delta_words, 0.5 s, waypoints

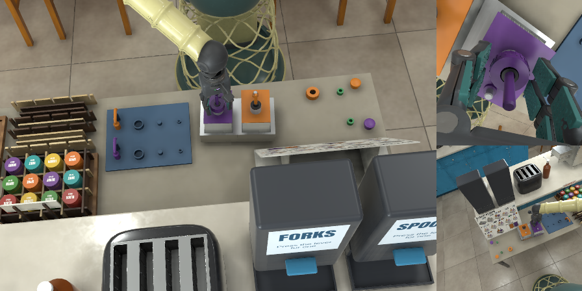R -76 1333 824, 1 100 -1, -96 0 -27, 52. Camera 2289, -5 89 45, 100 5 0

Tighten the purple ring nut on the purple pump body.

R down 1 tipnear 1 ccw 60
